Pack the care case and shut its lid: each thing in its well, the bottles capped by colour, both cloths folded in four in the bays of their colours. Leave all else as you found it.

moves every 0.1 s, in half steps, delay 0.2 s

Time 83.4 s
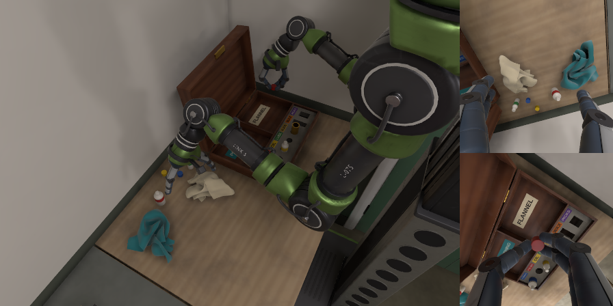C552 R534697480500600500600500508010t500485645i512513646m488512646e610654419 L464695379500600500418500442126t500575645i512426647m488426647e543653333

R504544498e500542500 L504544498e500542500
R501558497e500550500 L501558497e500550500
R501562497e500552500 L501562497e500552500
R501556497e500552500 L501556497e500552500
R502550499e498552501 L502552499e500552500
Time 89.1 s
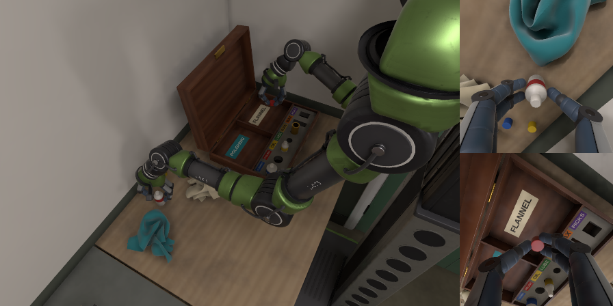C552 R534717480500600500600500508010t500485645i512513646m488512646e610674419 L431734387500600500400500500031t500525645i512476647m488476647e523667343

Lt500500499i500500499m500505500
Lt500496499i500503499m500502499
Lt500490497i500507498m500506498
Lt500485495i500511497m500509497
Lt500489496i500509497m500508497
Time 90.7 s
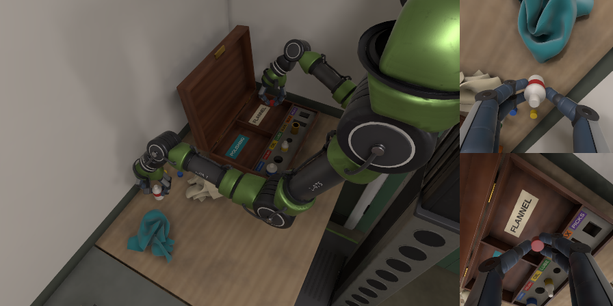C552 R534717480500600500600500508010t500485645i512513646m488512646e610674419 L432722386499600500400499500023t500520645i512479647m488481646e524668342

L586468511500508500500
L598482513499508498500
L601486514499508498500
L602486516499508498500
L601486514500508500500
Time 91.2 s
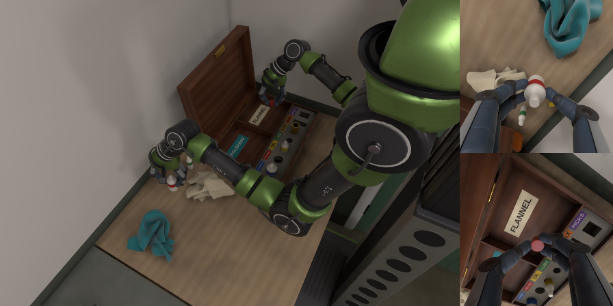C552 R534717480500600500600500508010t500485645i512513646m488512646e610674419 L448713388499600500400499505023t500520645i512480647m488481646e534671338

L601486514500508500500
Ri500487494 L602486516500508500500
L601486519501508497500
L599488524501508497500
L597492532501508497500
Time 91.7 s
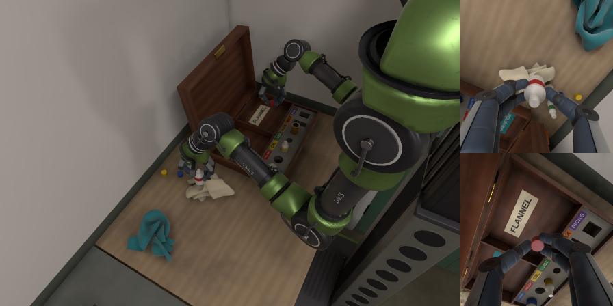C552 R534717480500600500600500508010t500485645i512513646m488512646e610674419 L468710392499600500401499510023t500520645i512480647m488481646e547674331

L596496539500508500500
L594500545500508500500
L593500547
L591502548499506498500
L592502550501506497500
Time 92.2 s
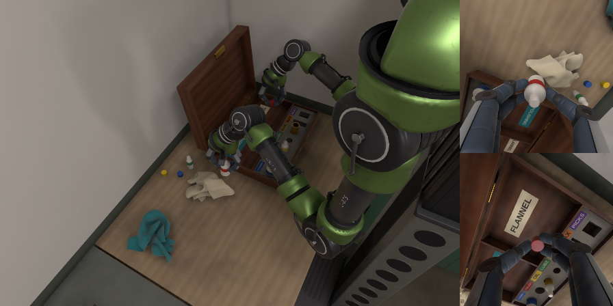C552 R534717480500600500600500508010t500485645i512513646m488512646e610674419 L491709400499600500401499517023t500520645i512480647m488481646e553674326

L592502550501506497500
L592500550502506499500
L591500548500506500500
L591502548499506498500
L591502548499506498500
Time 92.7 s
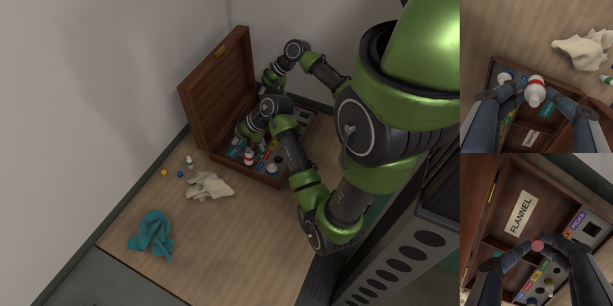C552 R534717480500600500600500508010t500485645i512513646m488512646e610674419 L511709411499600500402499521023t500520645i512480647m488481646e553674327

L589504547501506497500
L582516539502506499500
L572530531
L555548520
L536556509
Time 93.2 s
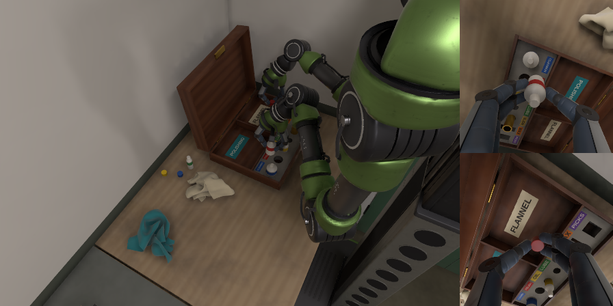C552 R534717480500600500600500508010t500485645i512513646m488512646e610674419 L530711421499600500403499525023t500520645i512480647m488481646e553674332

L523554502
L514542497
L507524496
L504510498
hold
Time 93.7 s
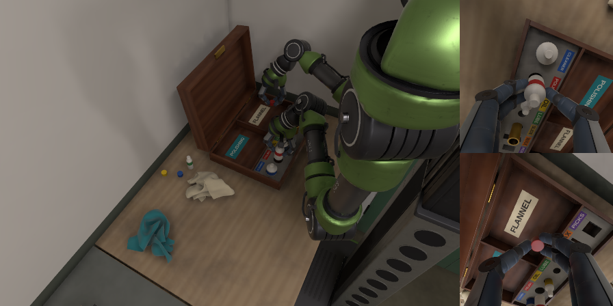C552 R534717480500600500600500508010t500485645i512513646m488512646e610674419 L537722423499600500403499526023t500520645i512480647m488481646e553674333

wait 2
L501500497
L501504497
L500510500
L501512502
L501512502
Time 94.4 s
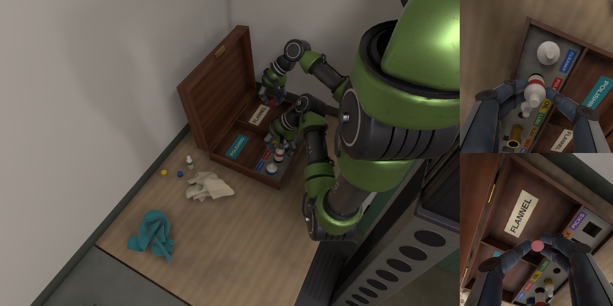C552 R534717480500600500600500508010t500485645i512513646m488512646e610674419 L537723423499600500403499526023t500520645i512480647m488481646e553674332

L502510499
L502510499
L501510497
L501512497
L501512497
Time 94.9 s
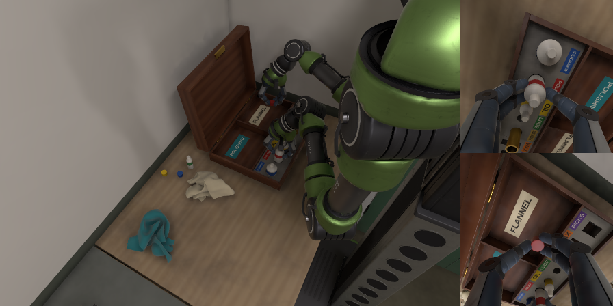C552 R534717480500600500600500508010t500485645i512513646m488512646e610674419 L537726424499600500403499526023t500520645i512480647m488481646e553674333

L501512497
L502512499
L502510499
L502510499
L501510497
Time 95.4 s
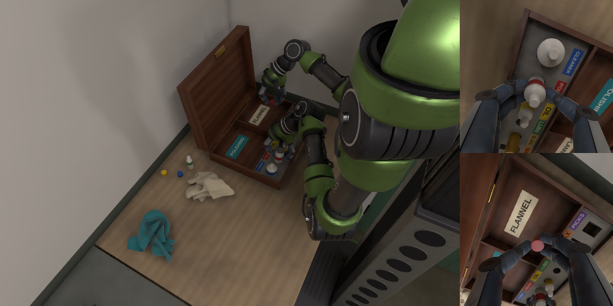C552 R534717480500600500600500508010t500485645i512513646m488512646e610674419 L537729424499600500403499526023t500520645i512480647m488481646e553674333

L501512497
L501512497
L499510498
L499508498
hold
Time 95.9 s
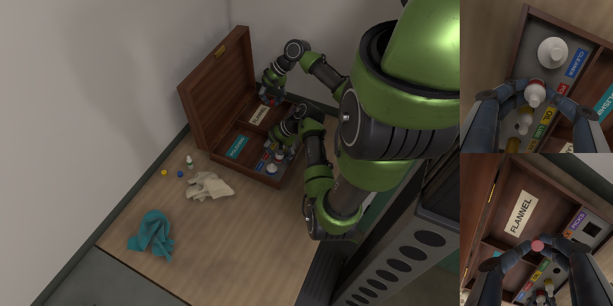C552 R534717480500600500600500508010t500485645i512513646m488512646e610674419 L537732424499600500403499526023t500520645i512480647m488481646e553674333

L501498497
hold
hold
hold
hold
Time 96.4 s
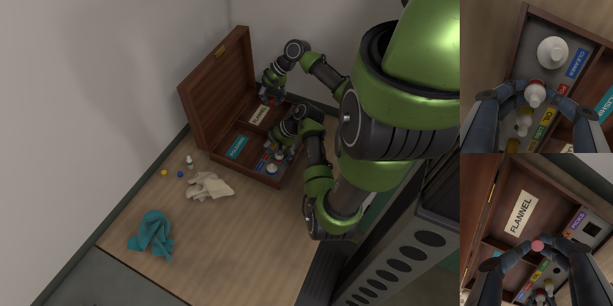C552 R534717480500600500600500508010t500485645i512513646m488512646e610674419 L537732424500600500403500526022t500520645i512480646m488481646e553674333

hold
Lt500490497i500510497m500509497
Lt500497499i500503499m500503499
Lt500501500i500499500m500499500
Lt500502500i500498500m500498500
Lt500503500i500497500m500497500
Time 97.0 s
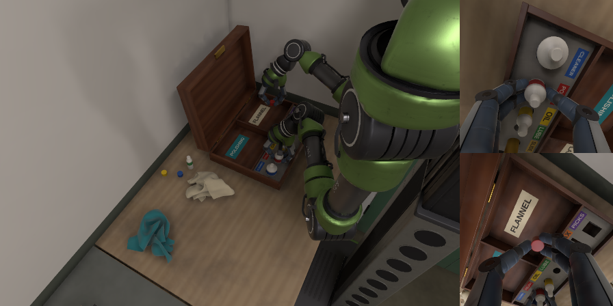C552 R534717480500600500600501508010t500485645i512513646m488512646e610674419 L537732424499600500403499526023t500521645i512480646m488481646e553674333

Lt500504500i500496500m500496500
Lt500507500i500493500m500492500
Li500495500
hold
hold
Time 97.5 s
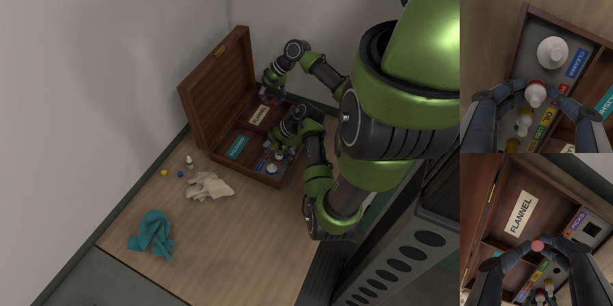C552 R534717480500600500600500508010t500485645i512513646m488512646e610674419 L537732424499600500403499526034t500526645i512474647m488476646e553674333

hold
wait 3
L501478497
L501454497
L498430496
L490420494
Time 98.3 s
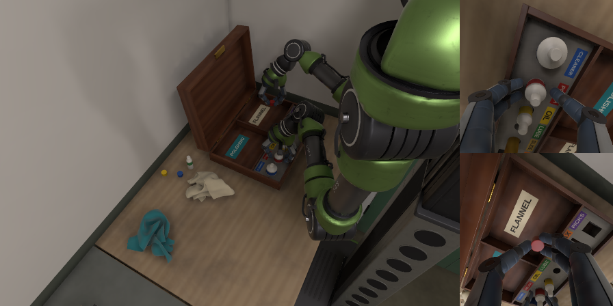C552 R534717480500600500600500508010t500485645i512513646m488512646e610674419 L537730424499600500403499526042t500530645i512472647m488471646e553674333

L470428486
L451444478
L428466469
L414482462
L408490459
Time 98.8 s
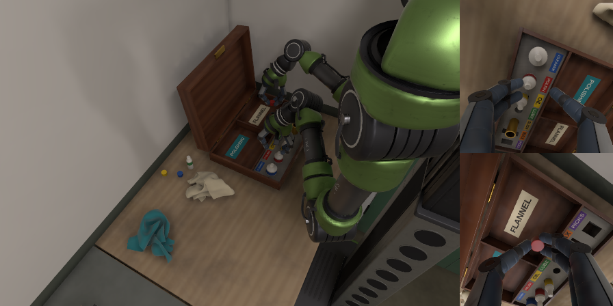C552 R535717480499600500600501508010t500485645i512513646m488512646e610674419 L531716422500600501403499526042t500530645i512471647m488471646e553674332

L405490458
L405488458
L403488457
L404490461
L404492465
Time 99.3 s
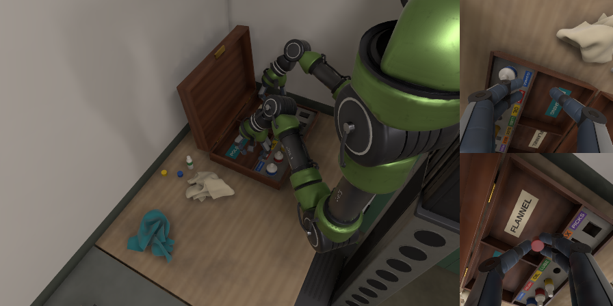C552 R534717480499600500600501508010t500485645i512513646m488512646e610674419 L513713414500600500403500526042t500530645i512471647m488471646e552674328

L403492479
L403496495
L403498512
L402500524
L402502533
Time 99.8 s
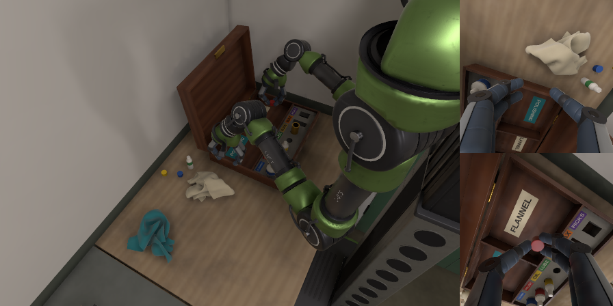C552 R534717480499600500600501508010t500485645i512513646m488512646e610674419 L489712409500600500403500526042t500530645i512471647m488471646e550674330

L403504535
L404506537
L408510535
L420514533
L435520530
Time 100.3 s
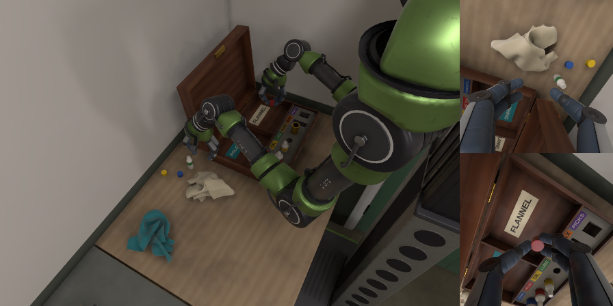C552 R534717480500600500600500508010t500485645i512513646m488512646e610674419 L468713417500600500403500526042t500530645i512471647m488471646e539671343

L454522525
L471522519
L487514511
hold
Ri500487495m500489495 L500500500
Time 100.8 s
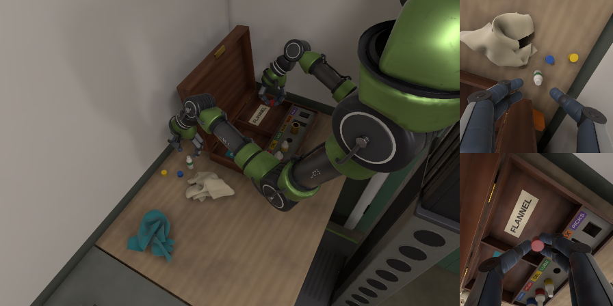C552 R534717480500600500600500508010t500485645i512513646m488512646e610674419 L456718423500600500403500526042t500530645i512471647m488471646e529667352

L501498497500500500500
hold
R500498496
R498496479
R499492458500498500500
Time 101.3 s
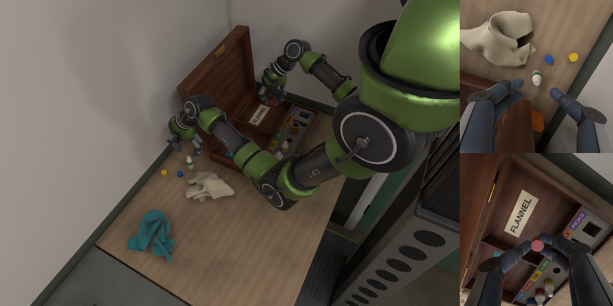C552 R534717480500600500600500508010t500485645i512513646m488512645e610674419 L455718423500600500403500526042t500530645i512471647m488471646e529666353

R497488432500496500500
R495484413500494500500
R494486403500494500500
R493488401500494500500
R496490402500494500500
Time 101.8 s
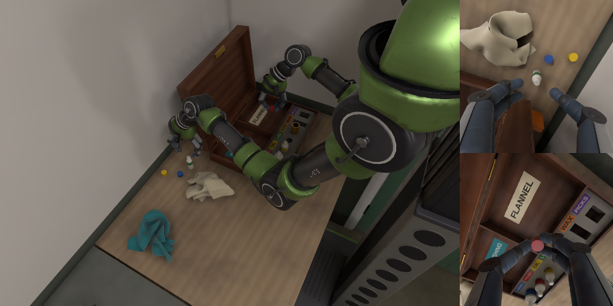C552 R534715471500600500600500510010t500485645i512513646m488512645e614674415 L455718423500600500403500526042t500530645i512471647m488471646e529666353

R499492400499494498500
R505496402
R509498402500496496500
R513502402500496496500
R516502403500496496500
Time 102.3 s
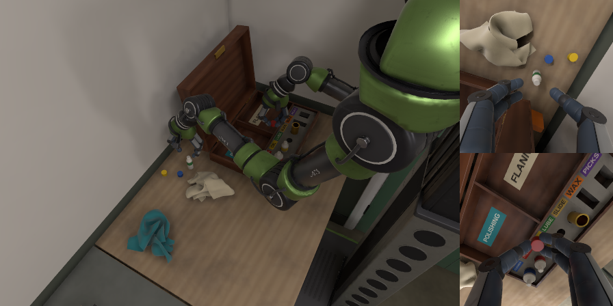C552 R533713447501600500599499514010t500485645i512513646m488512645e625672412 L455718423500600500403500526042t500530645i512471647m488471646e529666353

R515506410500496496500
R513506422
R511510441
R510512457
hold
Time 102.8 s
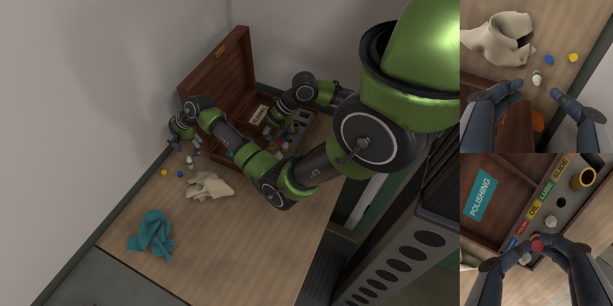C552 R535714429504600501598495517010t500485645i512513646m488512645e634670416 L455718423500600500403500526042t500530645i512471647m488471646e529666353

R504504489
hold
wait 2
R501500497
R501504497
R501506497
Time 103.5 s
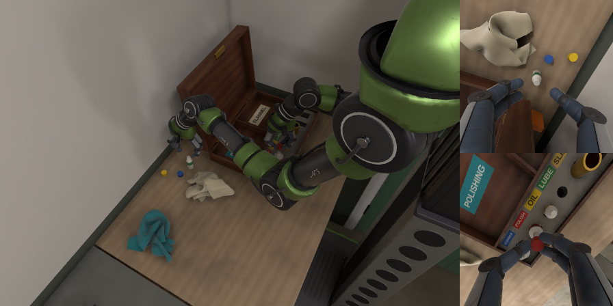C552 R536716424505600501598495517010t500485645i512513646m488512645e636670418 L455718423500600500403500526042t500530645i512471647m488471646e529666353

R501506497
R503506496
R501506497
R501506497
R502506499
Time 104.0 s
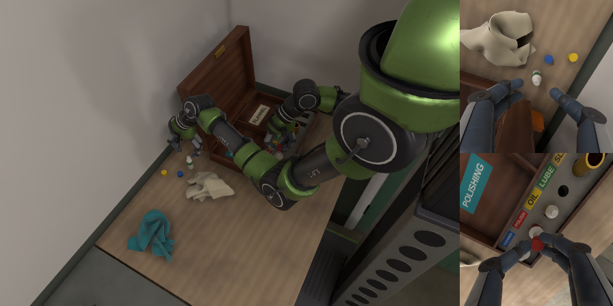C552 R536717424505600501598495517010t500485645i512513646m488512645e637670418 L455718423500600500403500526042t500530645i512471647m488471646e529666353

R502506499
R502506499
R502506499t500514494m500490496
R502506499
R502506499
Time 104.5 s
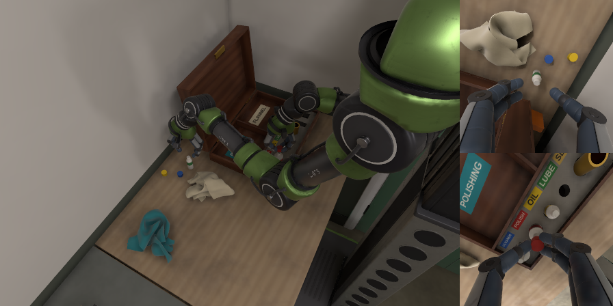C552 R536719424505600501598495517010t500485645i512513646m488512645e637670418 L455718423500600500403500526042t500530645i512471647m488471646e529666353

R502506499
hold
R501504497
R501506497
R501506497
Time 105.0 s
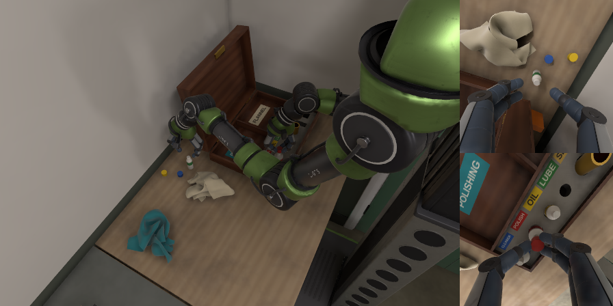C552 R536720424504600501598495517010t500485645i512513646m488512645e637670418 L455718423500600500403500526042t500530645i512471647m488471646e529666353

R502506499
R502506499
R502506499
R502506499
R502506499
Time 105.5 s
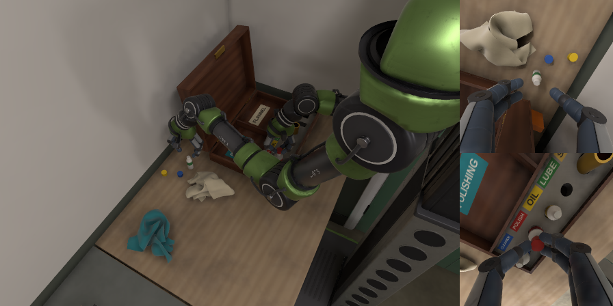C552 R536722424505600501598495517010t500485645i512513646m488512645e637670418 L455718423500600500403500526042t500530645i512471647m488471646e529666353

R501506497
R501506497
R502506499
R502506499
R502506499
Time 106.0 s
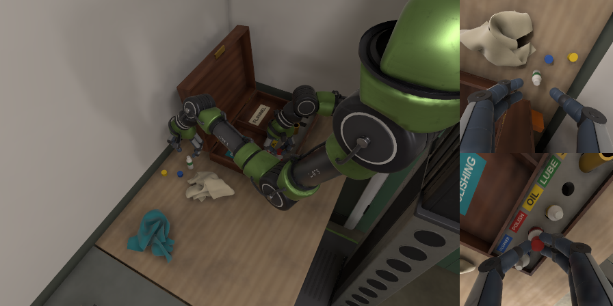C552 R536723424505600501598495517010t500485645i512513646m488512645e637670418 L455718423500600500403500526042t500530645i512471647m488471646e529666353

R502506499
R502506499
R502506499
R501506497
R502498499
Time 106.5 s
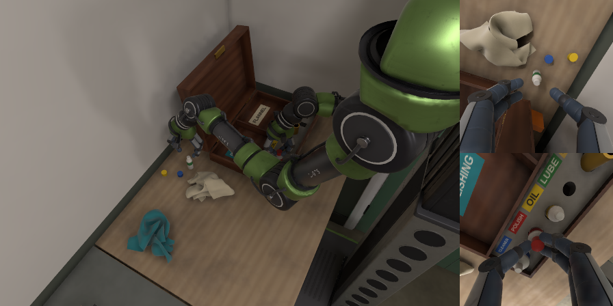C552 R536724424504600501598495517010t500485645i512513646m488512645e637669418 L455718423500600500403500526042t500530645i512471647m488471646e529666353

hold
hold
hold
hold
hold
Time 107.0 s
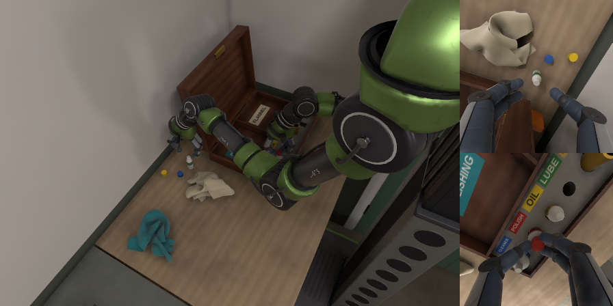C552 R536724424505600501598495517010t500486645i512513646m488512645e637670418 L455718423500600500403500526042t500530645i512471647m488471646e529666353

R501502497t500518492i500482492m500486494
R501508497t500520491i500481492m500485494
R501514497m500484493
R502516499
hold
hold
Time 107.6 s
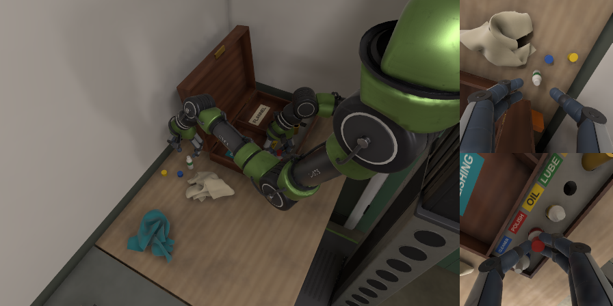C552 R536725424504600501598496517009t500486645i512512646m488512645e637669418 L455718423500600500403500526042t500530645i512471647m488471646e529666353

R503514501
hold
hold
R504516500t500521490i500483493m500485494
hold
R504514500
hold
R504514500
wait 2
R504510500
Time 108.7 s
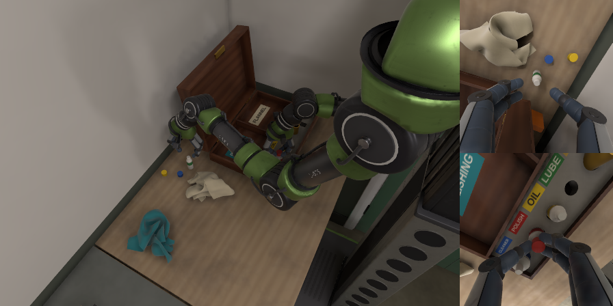C552 R536725424504600501598496517009t500487644i512513646m488513645e637670418 L455718423500600500403500526042t500530645i512471647m488471646e529666353

R504506500
R504500500
R504496500
R504494500
R502494499
R501494497
hold
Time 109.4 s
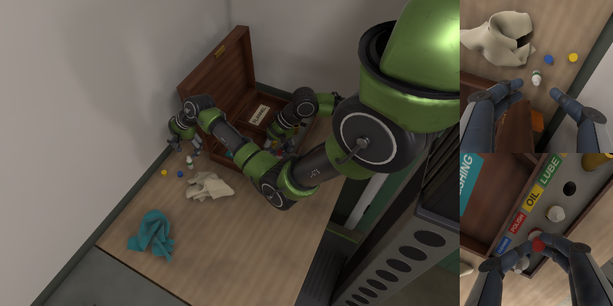C552 R536725424505600501598495517009t500487644i512513646m488513646e637670418 L455718423500600500403500526042t500530645i512471647m488471646e529666353

hold
hold
R502496499
R502494499
R502492499
R502492499
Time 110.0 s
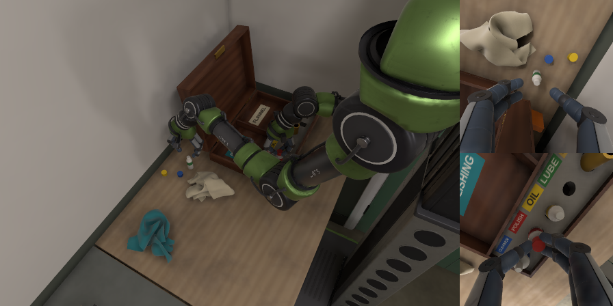C552 R536724424505600501598495517009t500487644i512513647m488513646e637670418 L455718423500600500403500526042t500530645i512471647m488471646e529666353

R502492499
hold
hold
hold
hold
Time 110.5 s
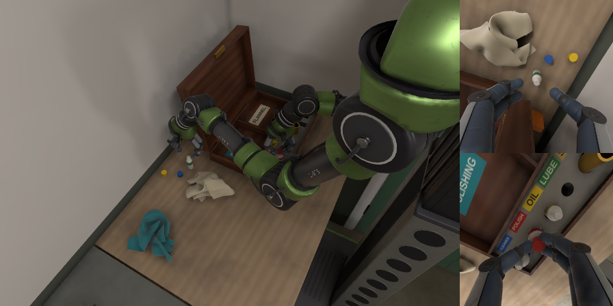C552 R536723424505600501598495517009t500487644i512513647m488513646e637669418 L455718423500600500403500526042t500530645i512471647m488471646e529666353

hold
R501502497
R501504497
R502506499
R502506499
R502508499
R501508497
R501506497
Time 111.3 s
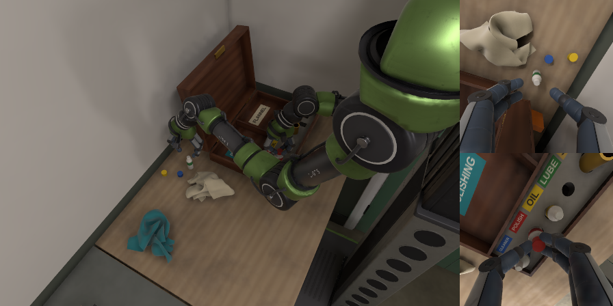C552 R536723424504600501598495517009t500487644i512513647m488513646e637669418 L455718423500600500403500526042t500530645i512471647m488471646e529666353

Rt500519491i500481491m500483493
hold
hold
R502500499t500510496i500490496m500492497
Rt500501500i500500501m500500501
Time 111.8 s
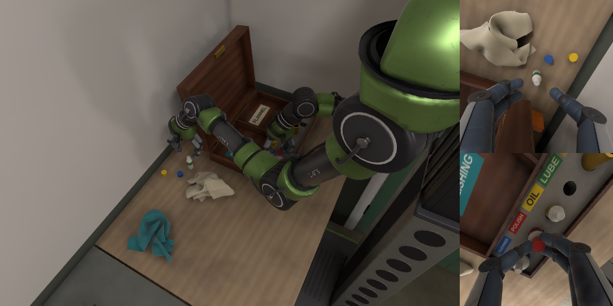C552 R536725424505600501598495517009t500487644i512513646m488513646e637670418 L455718423500600500403500526042t500530645i512471647m488471646e529666353

Rt500499500i500502500m500502500
Rt500498500i500503500m500503500
Rt500497499i500503499m500504499
Rt500492500i500509499m500508500
Rt500489501i500510500m500510501
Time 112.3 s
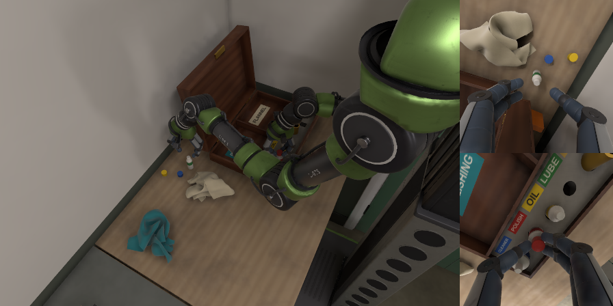C552 R536725424505600501598495517015t500484644i512516647m488516646e637669418 L455718423500600500403500526042t500530645i512471647m488471646e529666353

Rt500493501i500507500m500507501
hold
hold
Rt500499500
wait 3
R501478497
R502458499
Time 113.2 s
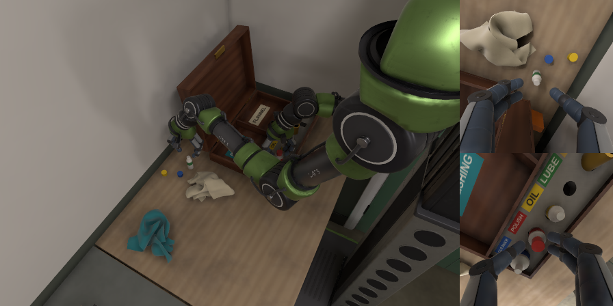C552 R536725424505600501598495517034t500474645i512525646m488525647e637669418 L455718423500600500403500526042t500530645i512471647m488471646e529666353

R503440510
R506440526
R512456550
R515474571
R519490587499500503500
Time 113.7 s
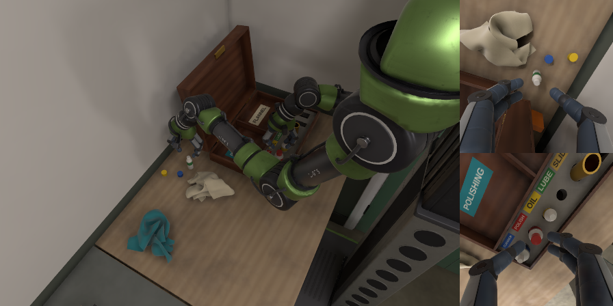C552 R537716426504600501598496517034t500474645i512525646m488525647e637670417 L455718423500600500403500526042t500530645i512471647m488471646e529666353

R518498594
R520502598
R518502598501500502500
R521502599
R521502599501500502500
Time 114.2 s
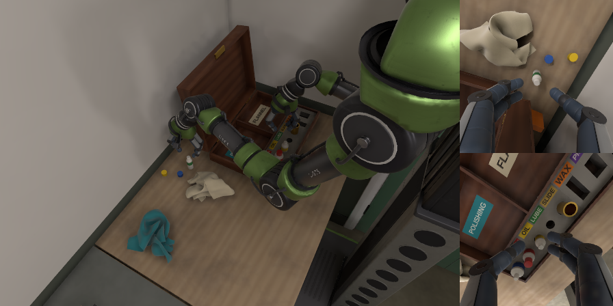C552 R540714444503600500599497517034t500474645i512525646m488525647e632670409 L455718423500600500403500526042t500530645i512471647m488471646e529666353

R521502599
R520502598501498502500
R519500591
R518500581501500502500
R513500563
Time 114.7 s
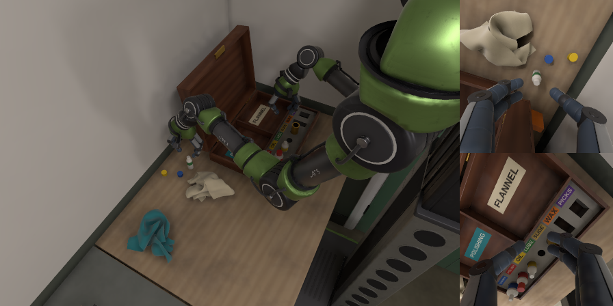C552 R545714468501600499598499518034t500474645i512525646m488525647e621672408 L455718423500600500403500526042t500530645i512471647m488471646e529666353

R511500544
R505498524
hold
hold
hold
